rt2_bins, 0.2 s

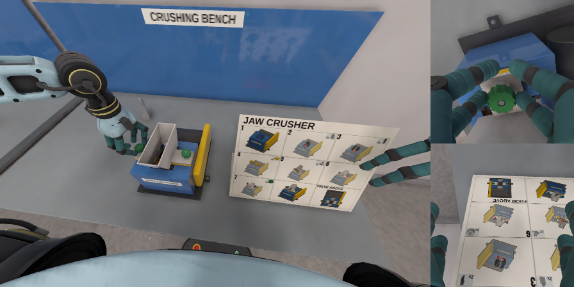R 284 -368 271, 0 0 -100, 0 100 0, 112, tips 19 -66 131, 19 66 131, -19 66 131, -19 -66 131. L 371 282 182, 0 0 -100, 95 -32 0, 7, tips 19 13 129, 19 -10 128, -19 -22 131, -19 21 131. Camera 126 7 541, 60 5 -80, 9 -100 0

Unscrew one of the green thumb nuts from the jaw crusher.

0 128 128 128 128 128 128 0 128 128 128 128 128 128 128 128 128 128 128 128 124 128 128 128 128 185 205 128 128 128 128 128 128 128 128 128 128 128 128
